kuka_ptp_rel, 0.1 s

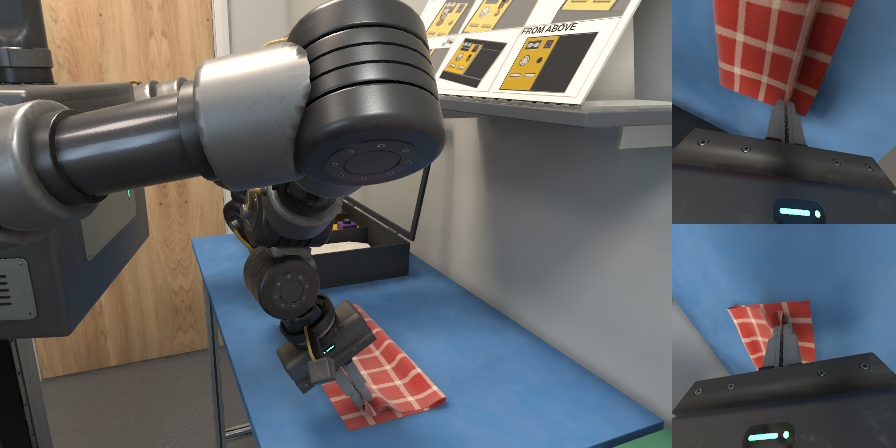R joints 107 18 -127 134 -57 -39 94, 467 -143 26, 48 14 -87, -84 -23 -50, 2. L joints 111 -6 -125 135 -69 -20 -28, 398 103 23, 36 10 -93, -89 -25 -37, 2. Torso joints 644. Base. Camera 373 -690 434, 10 95 -30, 99 -11 1

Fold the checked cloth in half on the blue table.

R: PTP_REL {A1 -0.14, A2 -0.06, A3 -0.10, A4 0.12, A5 -0.05, A6 -0.27, A7 0.16}
R: GRIP(0.4)
L: PTP_REL {A1 -0.13, A2 -0.34, A3 -0.06, A4 0.17, A5 -0.09, A6 -0.17, A7 0.53}
L: GRIP(0.4)
